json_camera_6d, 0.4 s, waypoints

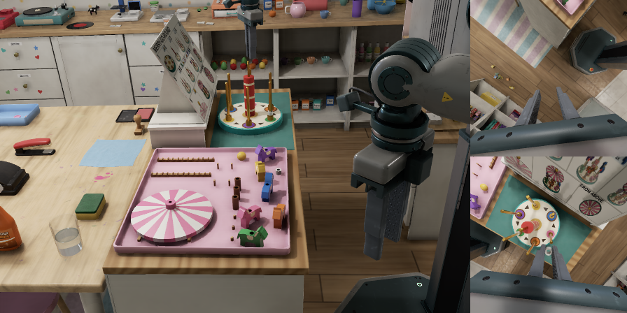R 59 -376 1782, 5 87 50, -35 -45 82, 17. L 216 123 711, 5 86 50, 71 -39 59, 42. Base. Camera 1570, -5 -86 -50
{"right": {"position": [0.059, -0.376, 1.782], "rotation": [-0.936, 0.217, -0.278, -0.349, -0.450, 0.822], "gripper": 0.017}, "left": {"position": [0.216, 0.123, 0.711], "rotation": [-0.707, -0.327, 0.627, 0.706, -0.386, 0.594], "gripper": 0.042}, "base": [0.000, 0.000, 0.000]}

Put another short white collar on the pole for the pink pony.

{"right": {"position": [0.058, -0.285, 1.840], "rotation": [-0.936, 0.217, -0.279, -0.350, -0.459, 0.817], "gripper": 0.000}, "left": {"position": [0.216, 0.123, 0.711], "rotation": [-0.707, -0.328, 0.627, 0.706, -0.387, 0.594], "gripper": 0.042}, "base": [0.000, 0.000, 0.000]}
